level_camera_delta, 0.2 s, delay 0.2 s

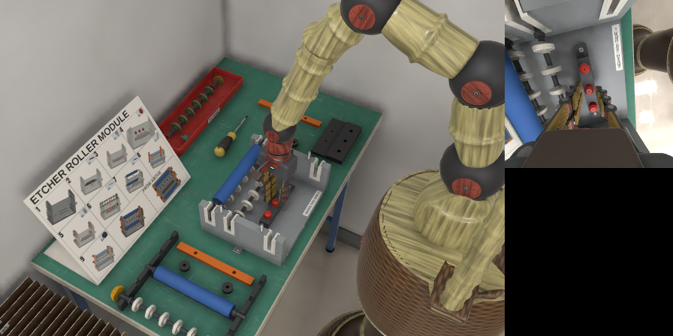R 71 1174 892, 1 100 0, 78 -1 -62, 29. Base. Camera 1232, 0 76 65, 100 0 0

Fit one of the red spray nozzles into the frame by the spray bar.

R501511500500500500500 B500500500
